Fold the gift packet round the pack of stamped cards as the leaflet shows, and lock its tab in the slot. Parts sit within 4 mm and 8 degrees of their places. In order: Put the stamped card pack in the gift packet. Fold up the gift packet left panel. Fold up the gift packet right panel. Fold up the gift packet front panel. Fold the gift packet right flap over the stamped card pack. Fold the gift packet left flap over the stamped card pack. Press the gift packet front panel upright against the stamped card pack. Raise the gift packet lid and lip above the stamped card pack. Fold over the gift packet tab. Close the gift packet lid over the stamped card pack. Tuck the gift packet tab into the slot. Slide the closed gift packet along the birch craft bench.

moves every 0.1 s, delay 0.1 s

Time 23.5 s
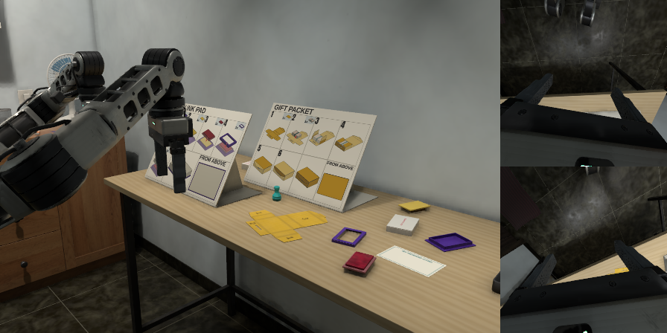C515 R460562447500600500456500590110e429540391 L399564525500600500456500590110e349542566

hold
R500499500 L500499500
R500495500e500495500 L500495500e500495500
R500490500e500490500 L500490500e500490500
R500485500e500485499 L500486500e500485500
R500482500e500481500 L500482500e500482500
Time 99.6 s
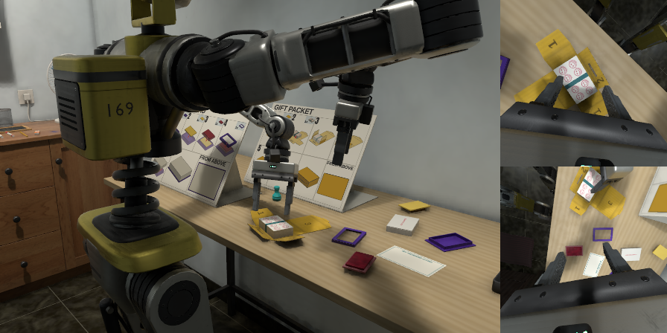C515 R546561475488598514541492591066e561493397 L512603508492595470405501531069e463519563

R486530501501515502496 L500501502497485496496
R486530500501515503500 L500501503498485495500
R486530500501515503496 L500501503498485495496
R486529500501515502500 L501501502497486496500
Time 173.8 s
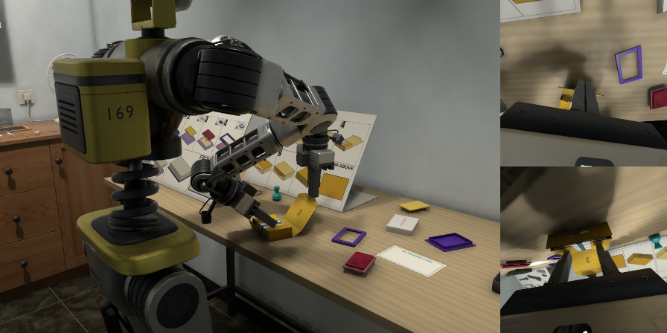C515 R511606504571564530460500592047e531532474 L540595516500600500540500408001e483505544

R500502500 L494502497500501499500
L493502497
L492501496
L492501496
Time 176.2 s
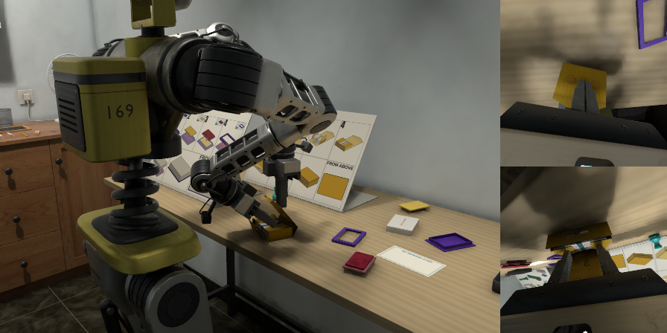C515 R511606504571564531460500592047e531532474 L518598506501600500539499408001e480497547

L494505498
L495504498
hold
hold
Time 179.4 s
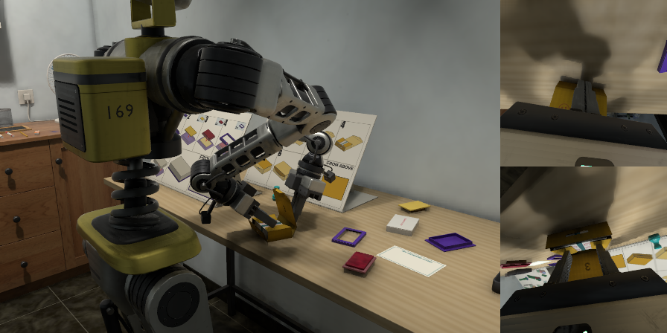C515 R511606504571564531460500592047e531532474 L524610509468593485540500408001e485520541

L498500499
hold
hold
hold
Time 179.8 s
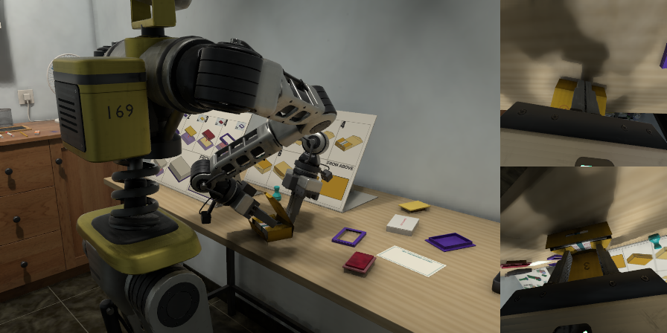C515 R511606504571564531460500592047e531532474 L523610509469594486540499408001e485520541

L499500500
hold
L499499500
L498499499
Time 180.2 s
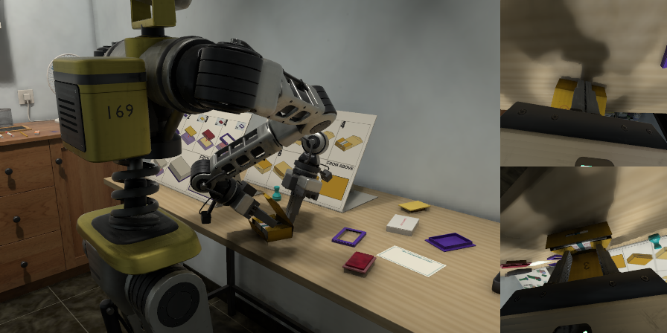C515 R511606504571564531460500592047e531532474 L523610509469594486540499408001e484520542

hold
L498500499
hold
L498500499
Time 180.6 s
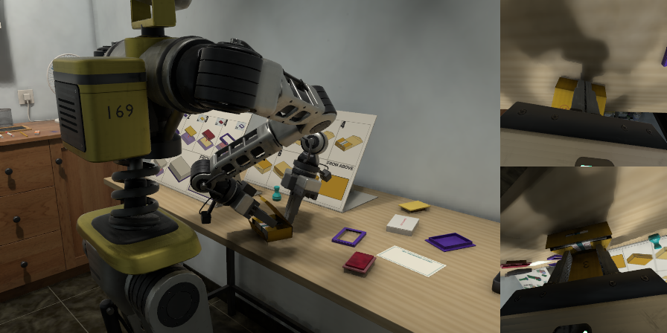C515 R511606504571564531460500592047e531532474 L522610508469594486540499408001e484519542

hold
L500500500
hold
hold
hold
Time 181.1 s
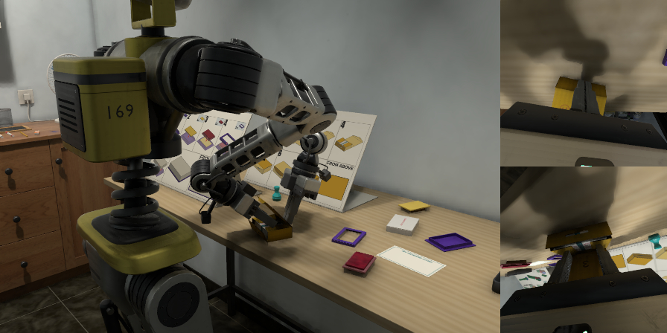C515 R511606504571564531460500592047e531532474 L522610508469594486540499408001e484519542

hold
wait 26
L501500501500500500519
L504498502500503500500
L507497503499506500540
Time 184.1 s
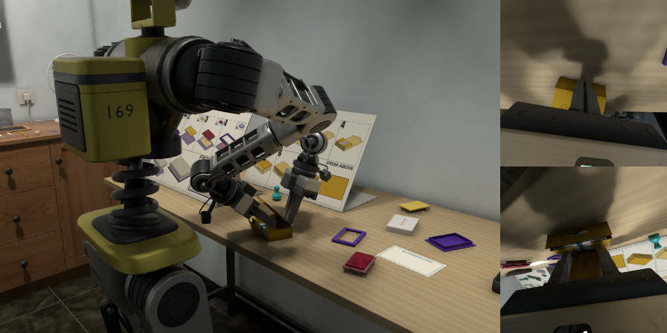C515 R511606504571564531460500592047e531532474 L522609509469594486540499408020e484519542

L509495503498507499540
L508495503498508498514
L507495503497510498500
L506495503497511498500
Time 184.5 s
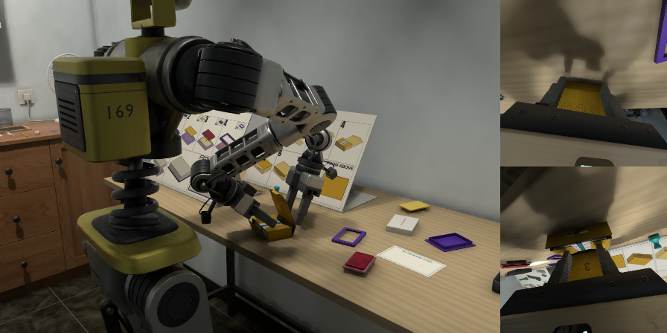C515 R511606504571564531460500592047e531532474 L525607510469594487529496404064e485519541

L505495502496512498500
L504495502496513498500
L503496502496513498500
L503495502496514497500
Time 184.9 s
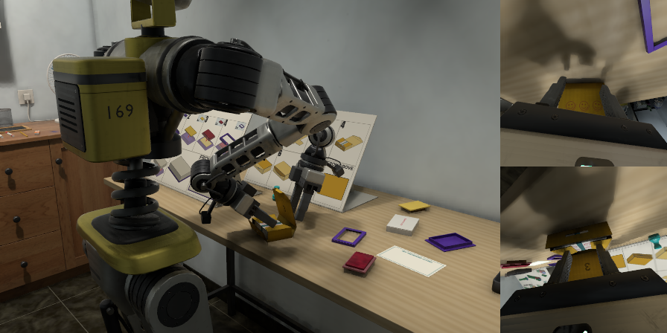C515 R511606504571564531460500592047e531532474 L527605511469594487511490401064e485519541

L504495502496514497500
L504494502496514498500
L504494501496515498500
L504494501496515497500
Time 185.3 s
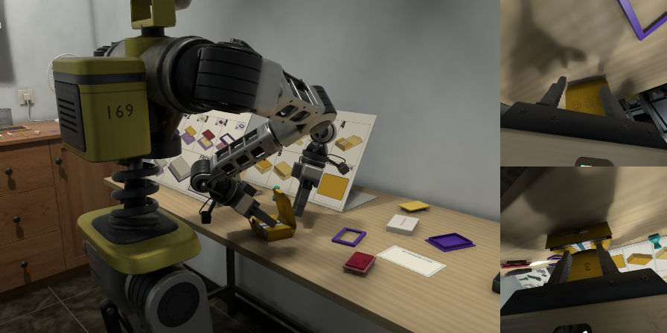C515 R511606504571564531460500592047e531532474 L529603511470595488490484402064e485518541

L504495501495515497500
L503495502495515497500
L502495502495515498500
L501496501496515498500
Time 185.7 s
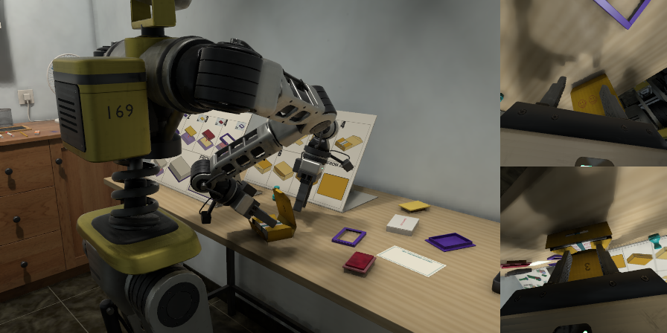C515 R511606504571564531460500592047e531532474 L530601512471595488467478408064e485518542

L501497501496515498500
L501497500496515498500
L501497500496515498500
L501498500496515498500
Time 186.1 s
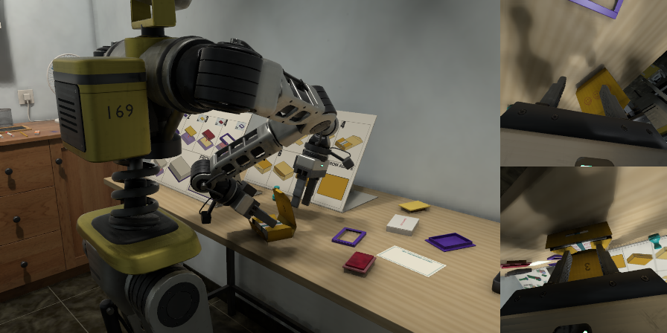C515 R511606504571564531460500592047e531532474 L531599512472595489447474419064e485518542

L501498501496514498500
L501498500496514498500
L501498500496514498500
L500498500496513498500
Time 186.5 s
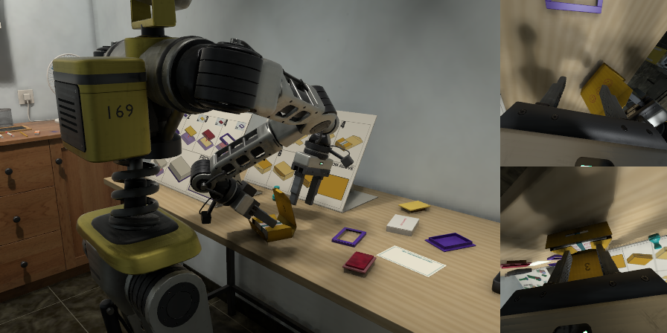C515 R511606504571564531460500592047e531532474 L531598512472595489430472434064e484518542

L500498501496512499500
L501498501496512499500
L501498500497511498500
L501498500497510498500
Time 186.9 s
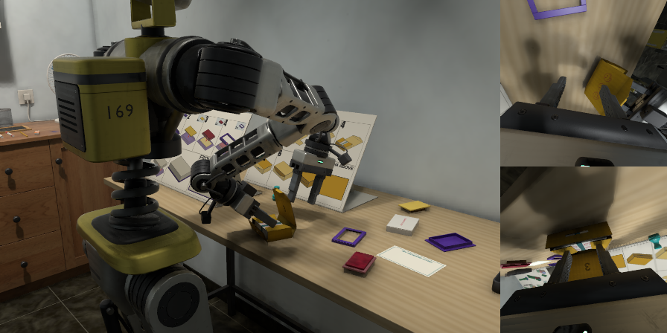C515 R511606504571564531460500592047e531532474 L531597512472595489419470450064e484518543

L501498500497510499500
L500499501498508499500
L498501499499505499500
L496502499
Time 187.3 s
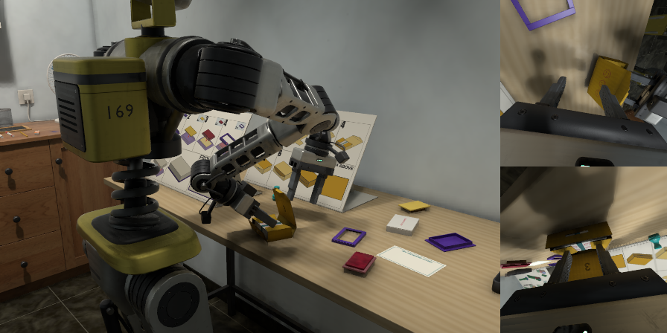C515 R511606504571564531460500592047e531532474 L531596512473596489413470461064e484518543

L495504497
L494505497
L493505497
L492505497
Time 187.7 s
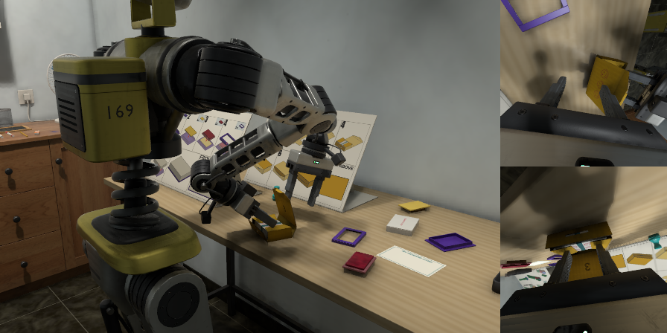C515 R511606504571564531460500592047e531532474 L529598511473596489412471462064e483518544

L492506496
L492506496
L492506497
L492506497
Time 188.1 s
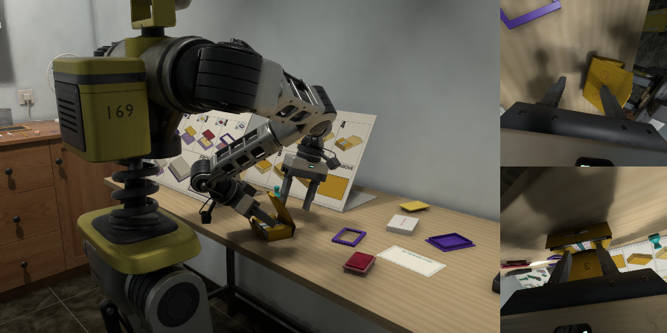C515 R511606504571564531460500592047e531532474 L526600510473596489412471462064e481519546

L493506497e499498502
L493505497
L494504498
R500501499 L495503498
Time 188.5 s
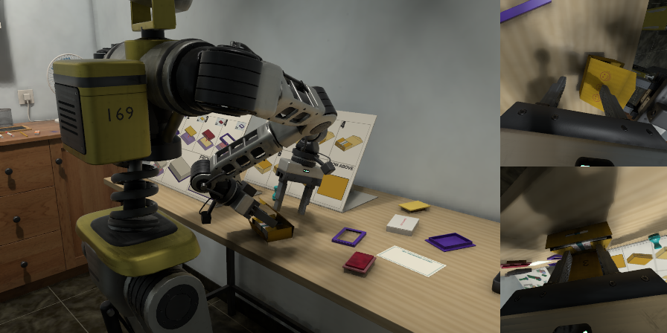C515 R511606504571564531460500592047e531532474 L522603508473596489412471462064e481518547

hold
L499501499
R500502500
hold
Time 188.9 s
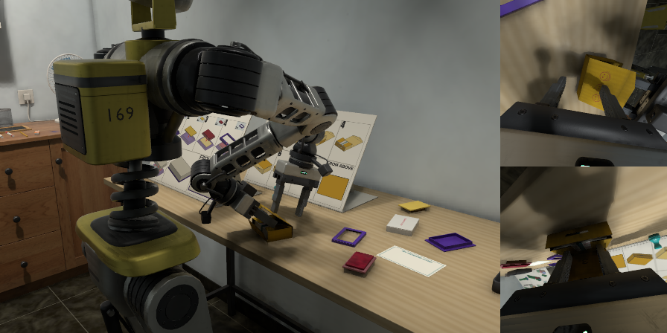C515 R511606504571564531460500592047e531532474 L521603508473596489412471462064e481519547

hold
hold
R498501498500501501500
R496500497
R493500496499500502500
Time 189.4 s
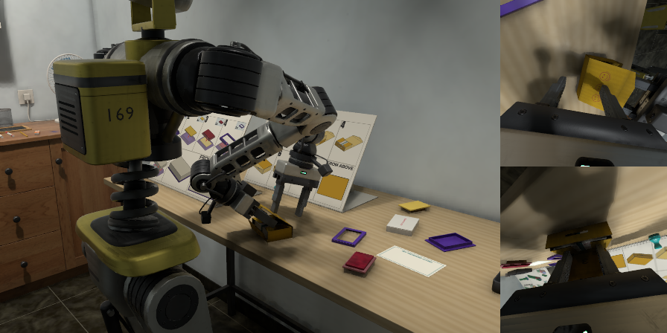C515 R510606504571564530461500592047e531532474 L521603508473596489412471462064e481519547

R492499496
R492498496499500502500
R492498496499500503500
R491499495498500505500
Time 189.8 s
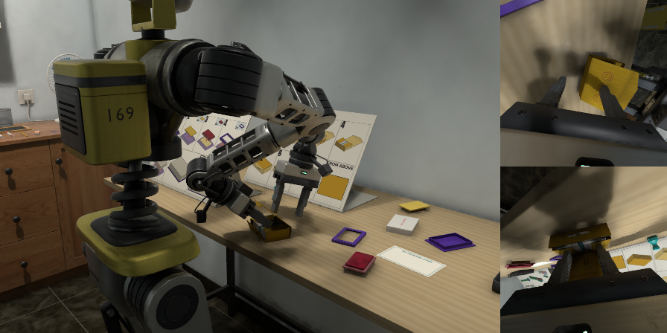C515 R507605502569566529461500592047e530533474 L521603508473596489412471462064e481519547

R490499495497500507500
R490499496497500507500
R490499496497500507500
R490500496497500507500 L499501500
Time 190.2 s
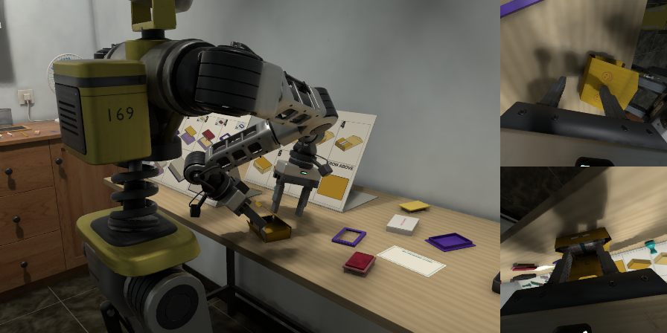C515 R503605500563573527461500592047e532532473 L521603508473596489412471462064e481519547

R491499496497500507500 L498502500
R491499496497500507500 L498503500
R491499496497500506500 L498503499
R492500496497500505500 L497503499
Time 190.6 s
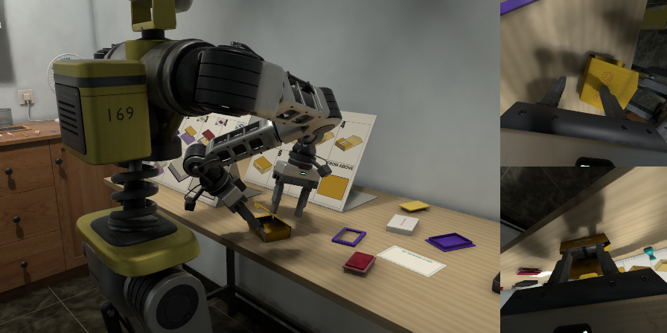C515 R499605498554581523461500592047e534532472 L521604508473596489412471462064e481519547

R493500497498500505497 L496503499499500500500
L497503499
R499500500500500501497 L497503499
L497503498
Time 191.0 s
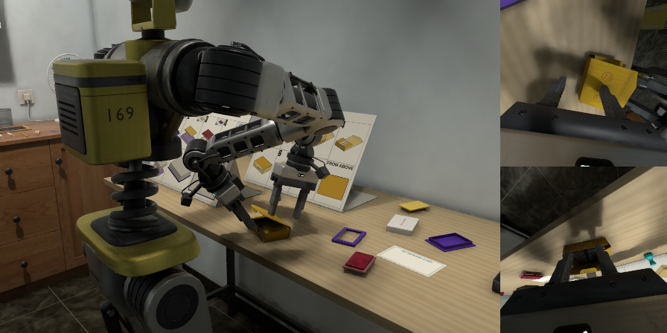C515 R496605497550584522461500592041e535532471 L520605507473595488412470462064e480520548

R500499500500500500497 L497503498
L497503499
R500499500500500500497 L496503499500500500496
L496503499
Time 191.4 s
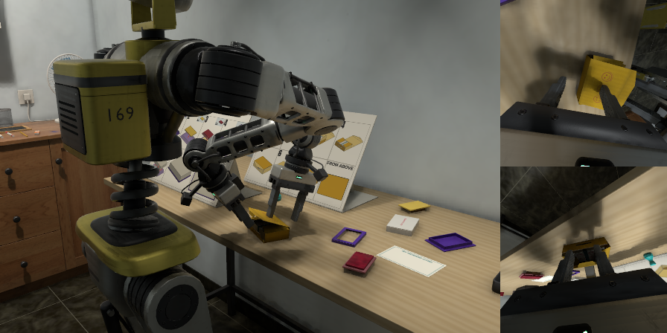C515 R496604497550584522461500592035e535532471 L518606507473595488412470462064e480520548

R499499500500500500497 L497503498
L497502499
R500499500500500500497 L497502499
L497502499
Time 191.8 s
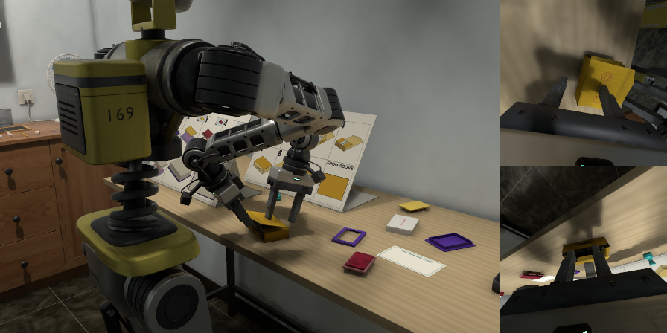C515 R496604497549584522461500592029e535532471 L517607506473595488412470463059e479520549

R501500500500500500497 L497503499
L497503499
R500500500500501499497
hold
